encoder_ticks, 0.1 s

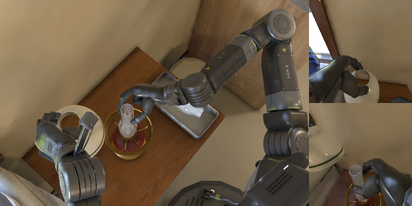R joints 128 63 -103 132 60 -56 121, 498 -139 1010, 28 65 -71, 92 -39 2, 30, tips 15 24 124, 24 69 125, 6 69 126, -10 43 56, -22 41 51. L joints 107 16 -49 81 65 -89 77, 592 -13 1167, 7 -59 -80, -99 -11 0, 48, tips 15 -13 125, 23 -76 125, 6 -77 125, -10 -43 56, -22 -42 51. Torso joints 181. Camera 351 158 1933, 9 -36 -93, -92 -39 6
3506,2763,871,3548,2729,1408,3422,30,15,24,124,24,69,125,6,69,126,-10,43,56,-22,41,51,3269,2235,1486,2973,2785,1035,2919,48,15,-13,125,23,-76,125,6,-77,125,-10,-43,56,-22,-42,51,181

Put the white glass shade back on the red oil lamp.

3489,2769,867,3556,2703,1414,3432,15,15,35,122,23,64,124,6,63,124,-10,42,56,-22,41,51,3270,2235,1486,2972,2785,1034,2919,33,16,-32,122,23,-69,124,6,-68,123,-11,-42,56,-22,-42,51,181
